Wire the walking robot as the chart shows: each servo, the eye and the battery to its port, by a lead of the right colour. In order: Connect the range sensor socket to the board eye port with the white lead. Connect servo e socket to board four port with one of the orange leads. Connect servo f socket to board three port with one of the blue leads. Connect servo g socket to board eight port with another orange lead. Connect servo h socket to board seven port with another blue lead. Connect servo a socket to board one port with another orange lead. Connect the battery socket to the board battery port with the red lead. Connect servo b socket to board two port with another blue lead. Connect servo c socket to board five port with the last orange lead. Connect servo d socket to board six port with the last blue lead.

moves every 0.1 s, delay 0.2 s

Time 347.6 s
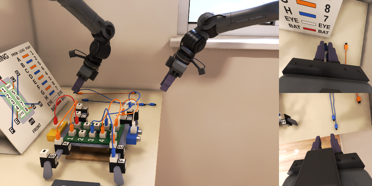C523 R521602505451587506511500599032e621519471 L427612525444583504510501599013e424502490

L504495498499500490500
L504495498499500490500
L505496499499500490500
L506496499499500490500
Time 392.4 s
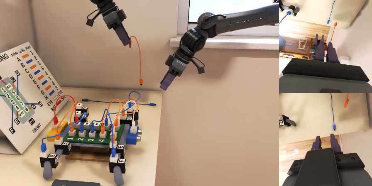C523 R521602507451587506511500599031e623522474 L487559515547588495512500599013e402492467

L500498495
hold
L500500500
hold
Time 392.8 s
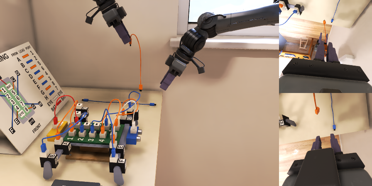C523 R521602507451587506511500599031e623522474 L487556510548588494512500599013e400490464

hold
hold
hold
hold
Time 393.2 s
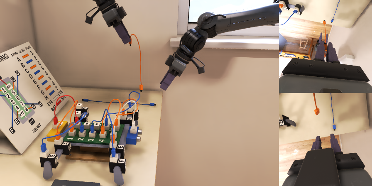C523 R521602507451587506511500599031e623522474 L487556510548588494512500599013e400490464

hold
hold
hold
hold
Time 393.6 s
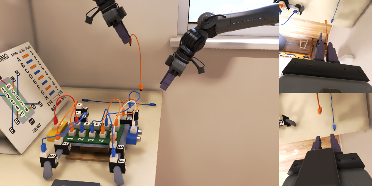C523 R521602507451587506511500599031e623522474 L487556510548588494512500599013e400490464

hold
hold
hold
hold
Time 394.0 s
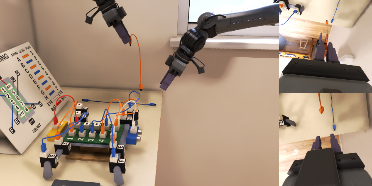C523 R521602507451587506511500599031e623522474 L487556510548588494512500599013e400490464

hold
hold
hold
hold
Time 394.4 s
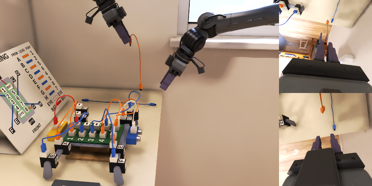C523 R521602507451587506511500599031e623522474 L487556510548588494512500599013e400490464

hold
hold
hold
hold
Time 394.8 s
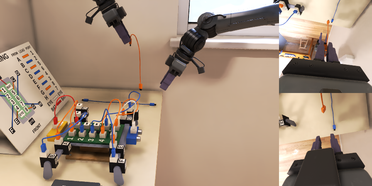C523 R521602507451587506511500599031e623522474 L487556510548588494512500599013e400490464

hold
hold
hold
hold
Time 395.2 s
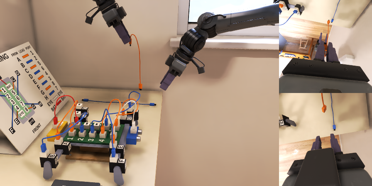C523 R521602507451587506511500599031e623522474 L487556510548588494512500599013e400490464

hold
hold
hold
hold
hold
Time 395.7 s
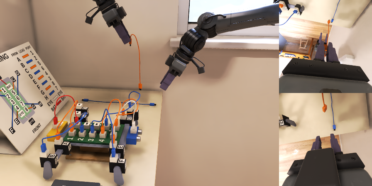C523 R521602507451587506511500599031e623522474 L487556510548588494512500599013e400490464

hold
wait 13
L501500500500501500500
L501500499500502500500
L500500499500503500500
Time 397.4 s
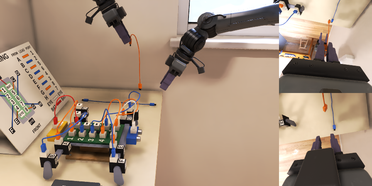C523 R521602507451587506511500599031e623522474 L487556510548588494512500599013e400490464

L500500499500505500500
L500500498500506500500
L501500498500507500500
L501500498500507500500
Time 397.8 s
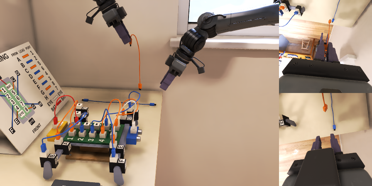C523 R521602507451587506511500599031e623522474 L488556509547588492517500599013e401491465

L501500498500507500500e503498507
Re500497502 L500500499500507500500
L499500499500507500500
L500500498500507500500e503496507
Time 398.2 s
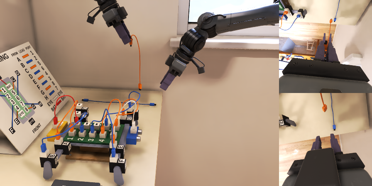C523 R521602507451587506511500599031e623522474 L488556508546588487528500596013e402491468

L500500498500507500500
L500500499500507500500
L501500498500508500500e504496508
L500500498500508500500
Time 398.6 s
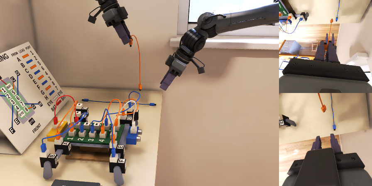C523 R521602507451587506511500599031e623522475 L487556508545588482538500593013e403489471

L500500499500507500500
L501500498500507500500e504496507
L501500498500507500500
L499500499500507500500e504495507
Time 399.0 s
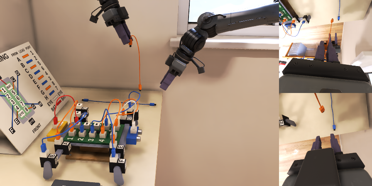C523 R521602507451587506511500599031e623521475 L487556507542588477548500588013e405489474

L499500498500507500500
L500500499500506500500e503495507
L501500499500505500500
L501500499500504500500e503495505
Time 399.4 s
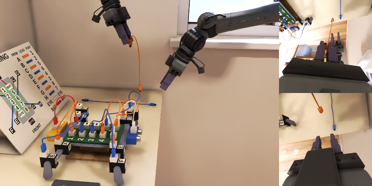C523 R521602507451587506511500599031e623521475 L487556506540588473557500582013e407487477

L500500499
L499500500500501500500
hold
hold
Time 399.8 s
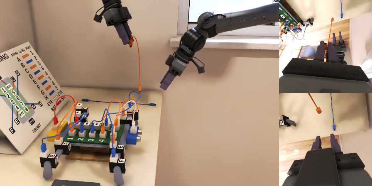C523 R521602507451587506511500599031e623521475 L488556506538588470562500578013e408485479

hold
hold
hold
hold
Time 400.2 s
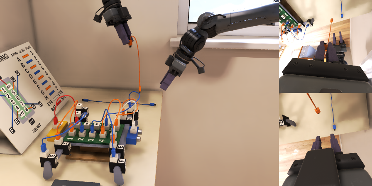C523 R521602507451587506511500599031e623521475 L487556506538588470563500578013e408485479

hold
hold
hold
hold
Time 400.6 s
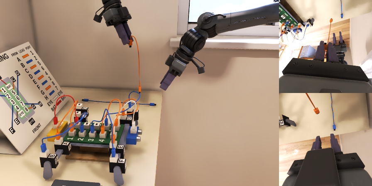C523 R521602507451587506511500599031e623521475 L487556506538588470562500578013e408485479

hold
hold
hold
hold
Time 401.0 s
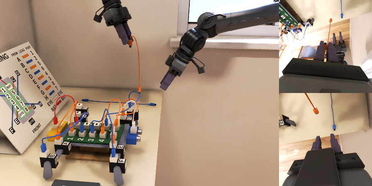C523 R521602507451587506511500599031e623521475 L487556506538588470562500578013e408485479

hold
hold
R499500500500499500500
R497501501500498500500
R495501501500496500500
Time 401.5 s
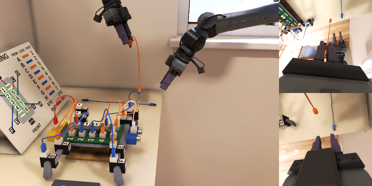C523 R521602507451587506511500599031e623521475 L487556506538588470562500578013e408485479

R492501500500494501500
R490502500500492501500
R488502500500492500500
R485501500500492500500
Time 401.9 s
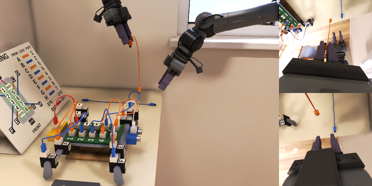C523 R519602507450587503505500600031e620521476 L487556506538588470562500578013e408485479

R484502500500492500500
R484502500500492500500
R483502499500493500503
R483503499500493500500
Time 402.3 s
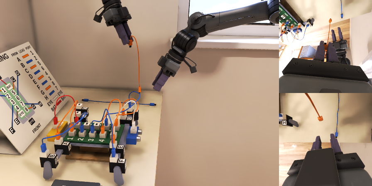C523 R512603507450586497493500600031e613520479 L487556506538588470562500578013e408485479

R482503499500494500500
R481501498500497501497
R481501497
R486501497
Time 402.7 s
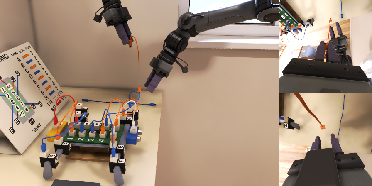C523 R505604507450586491482500598034e603519481 L487556506538588470562500578013e408485479

R491500498
R496500500501500499505
hold
R500500500500500500500
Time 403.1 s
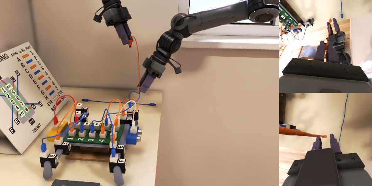C523 R498605506450586491482500598029e598519481 L487556506538588470562500578013e408485479

hold
hold
hold
hold
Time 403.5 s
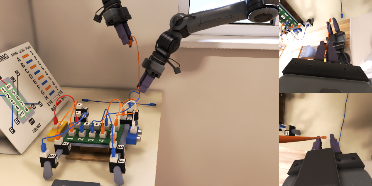C523 R498605506450586491481499598029e597519481 L487556506538588470562500578013e408485479

hold
R500500499
R499500497
R499500497
R499500498
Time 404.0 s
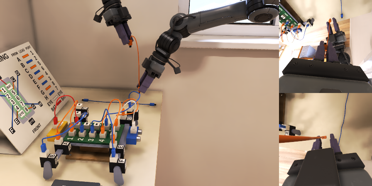C523 R498605505450586491481499598029e597519481 L487556506538588470562500578013e408485479

R500500499
hold
hold
hold
R500500500500500500471
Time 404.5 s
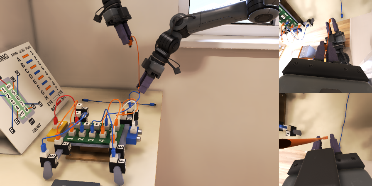C523 R498605504450586491481499598029e597520481 L487556506538588470562500578013e408485479

hold
hold
hold
hold
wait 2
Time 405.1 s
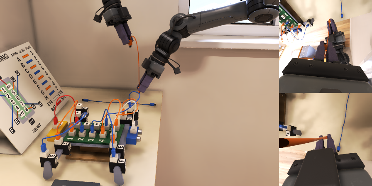C523 R498605504450586491481499598013e597520481 L487556506538588470562500578013e408485479

hold
R499498499500501500500 L499503501500499500500
R497495499500503500500 L497506501500497500500e497496499
R494492497500505500500 L493511502500495500500
R491489496500507500500 L490515504500494500500e494498493
R489486495500508499500e498498500 L489518504500492500500
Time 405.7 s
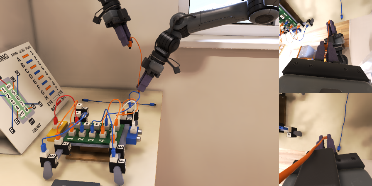C523 R497603504450586493485499599013e598520481 L486558506539588471560500580013e407484478

R489485495499509499500 L488518504501491501500
R488485495499509500500 L488518503500492501500
R489487494500508500500 L488518504500492500500
R489486494500508499500 L489518504500492500500
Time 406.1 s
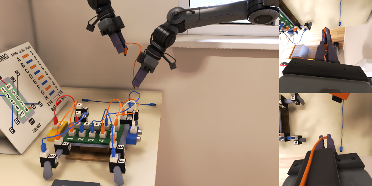C523 R492597502450587499497500600013e598521481 L481566508541588476550500586013e404484475

R489485495500509499500 L489518503501491500500
R489484495500509500500 L488519503501491500500
R489485494500509500500 L488519503500492500500
R490486494500508499500 L489517504500492500500
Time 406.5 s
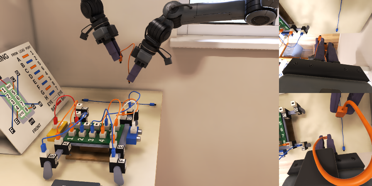C523 R488591500451587505511500599013e596521480 L477574510544588482539500592013e402486471

R491488495500507499500 L489515505500492501500
R492491496500506500500 L491512503500494501500
R495495498500504500500 L495508502500497500500
R498498499 L498504501
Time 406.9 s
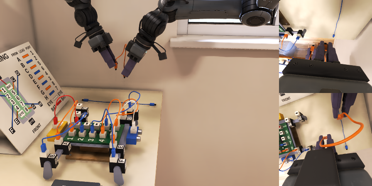C523 R483585497453587511522500597013e592522480 L472581511545588486528501596013e401487468

R499499500
hold
hold
B499500500
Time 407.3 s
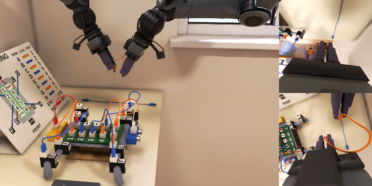C523 R482584497453587512525500597013e591522480 L471583512546588487526501597013e401488467

B492502504
B479505509
B465508516
B453511521
B446513524
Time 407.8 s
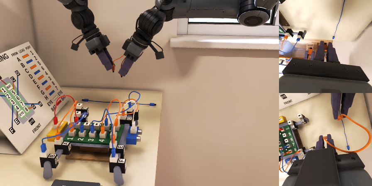C523 R480584493453587512523500597013e588522476 L469583508546588488525500597013e399488462

B444513525
B445512525
B451511522
R501500501 B460510518
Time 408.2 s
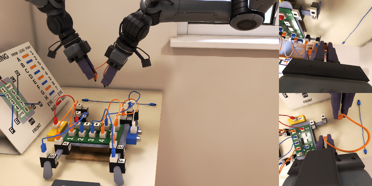C523 R467584466452587508516500599013e576522458 L454583480546588491518501598013e388488430

B472507513
B487503506
hold
hold
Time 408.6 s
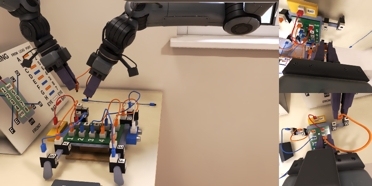C523 R457584444452587505511500599013e567522443 L444583457547588494512501599013e381488404

hold
hold
hold
hold
